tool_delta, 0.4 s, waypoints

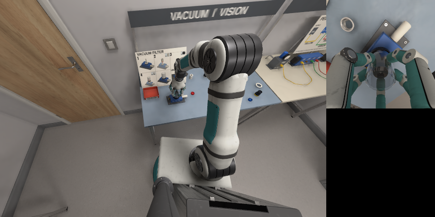R 109 687 541, 1 100 0, -7 0 -100, 43, tips 0 -30 146, 29 -9 146, 17 24 146, -17 24 146, -28 -9 146. Camera 785, 0 87 50, 100 0 0

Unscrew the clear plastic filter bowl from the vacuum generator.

R500500498500499501501t500499500i501500500m500501500r500501500l499500500
